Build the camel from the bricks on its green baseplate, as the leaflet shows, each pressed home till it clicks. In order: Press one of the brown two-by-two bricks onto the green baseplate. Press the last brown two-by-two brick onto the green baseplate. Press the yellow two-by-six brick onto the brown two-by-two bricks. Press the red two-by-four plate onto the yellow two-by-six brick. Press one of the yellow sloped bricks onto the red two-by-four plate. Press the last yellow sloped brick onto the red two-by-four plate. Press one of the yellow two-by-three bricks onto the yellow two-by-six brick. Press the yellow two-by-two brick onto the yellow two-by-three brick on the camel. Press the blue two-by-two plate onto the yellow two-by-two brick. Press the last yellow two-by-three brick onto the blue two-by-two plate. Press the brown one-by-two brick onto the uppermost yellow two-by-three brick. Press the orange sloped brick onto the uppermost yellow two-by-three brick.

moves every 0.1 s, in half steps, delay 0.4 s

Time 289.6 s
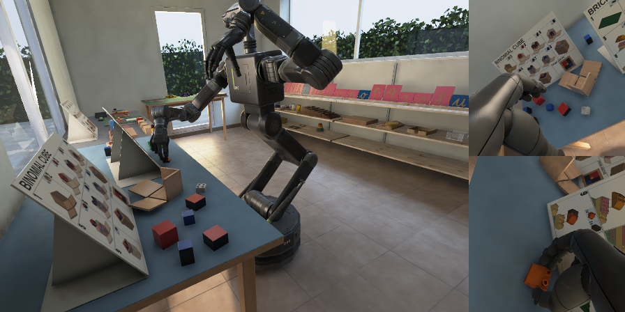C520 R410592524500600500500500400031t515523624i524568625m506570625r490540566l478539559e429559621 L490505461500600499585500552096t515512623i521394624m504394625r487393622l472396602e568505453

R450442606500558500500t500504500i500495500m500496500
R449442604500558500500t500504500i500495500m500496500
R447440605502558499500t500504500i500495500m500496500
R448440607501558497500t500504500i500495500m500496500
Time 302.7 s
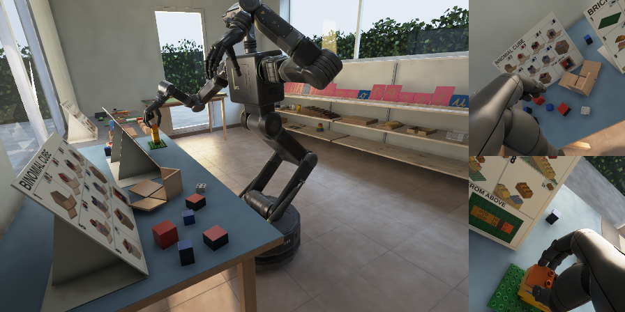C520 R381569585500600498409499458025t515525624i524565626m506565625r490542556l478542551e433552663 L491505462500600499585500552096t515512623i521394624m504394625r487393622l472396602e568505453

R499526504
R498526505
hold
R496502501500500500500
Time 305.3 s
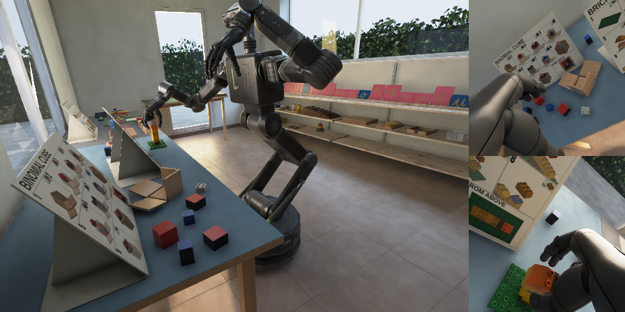C520 R381570585499600498409498458053t515512624i524580626m506580625r490540561l478540555e433552663 L490505462500600499585500552096t515512623i521394624m504394625r487393622l472396602e568505453

R500468500t500501500l501500501
R501454502l501500501
R512452511
R536458532l500499501
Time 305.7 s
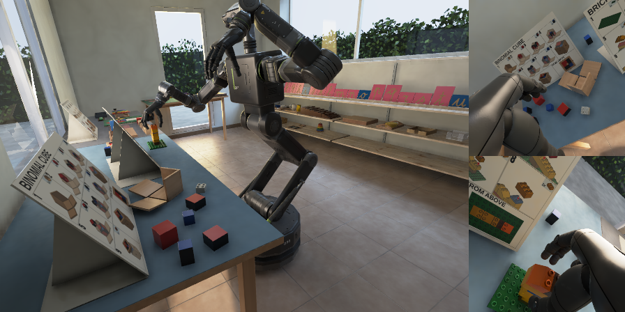C520 R381569585499600498409498458055t515511624i524581626m506582625r490540565l478540558e433552663 L490505462500600499585500552096t515512623i521394624m504394625r487393622l472396602e568505453

R566470558
R588482580
R591490581
R574494563
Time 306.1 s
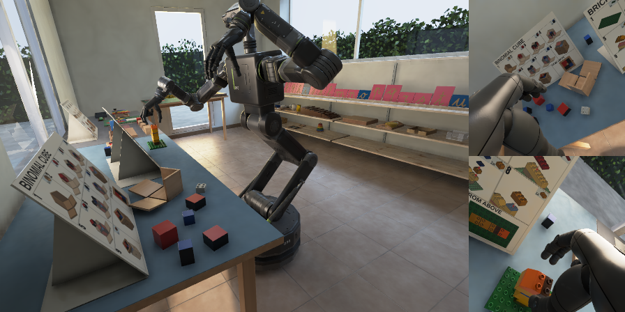C520 R382561586499600498409498458055t515512624i524581626m506582625r490540566l479540559e431549664 L490505462500600499585500552096t515512623i521394624m504394625r487393622l472396602e568505453

R548496541
R522498520
hold
hold
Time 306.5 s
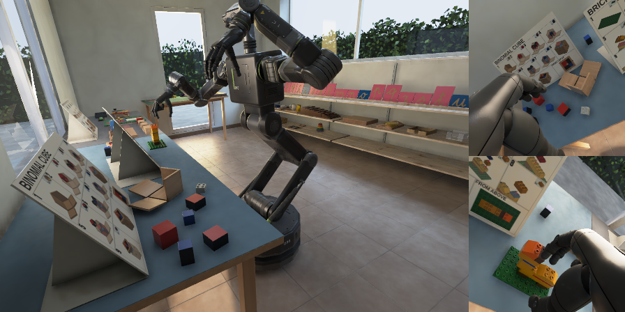C520 R398558599498600497409497458055t515512624i524582626m506582625r490540566l478539559e442543682 L490504462500600499585500552096t515512623i521394624m504394625r487393622l472396602e568505453

hold
hold
hold
hold
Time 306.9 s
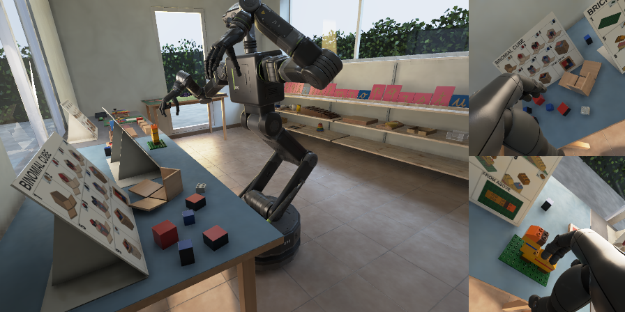C520 R403557603499600498409498458055t515512624i524582626m506582625r490540566l478539559e444542684 L490505462500600499585500552096t515512623i521394624m504394625r487393622l472396602e568505453

R501500502
hold
hold
hold
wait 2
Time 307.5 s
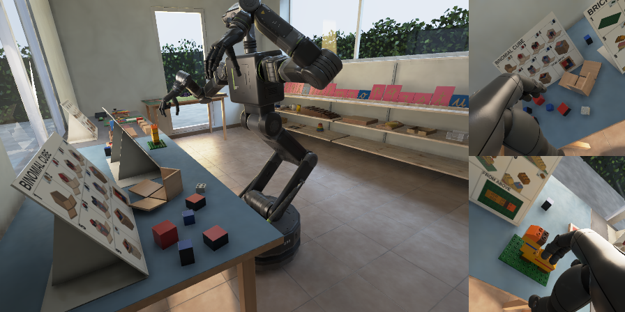C520 R403557603499600498409498458055t515512624i524582626m506582625r490540566l478539559e445542685 L490504462500600499585500552096t515512623i521394624m504394625r487393622l472396602e568505453

hold
hold
hold
hold
